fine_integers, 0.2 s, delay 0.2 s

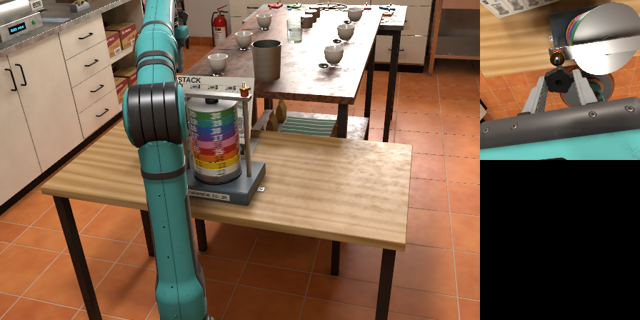R 460 428 404, 0 0 -100, 47 -88 0, 41. Base. Camera -422 -681 876, 62 61 -49, 67 -74 -6
46043,42757,40395,30436,7624,40,4124,0,0,0

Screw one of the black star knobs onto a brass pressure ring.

47755,43548,38804,30439,7622,37,3153,0,-7,-1
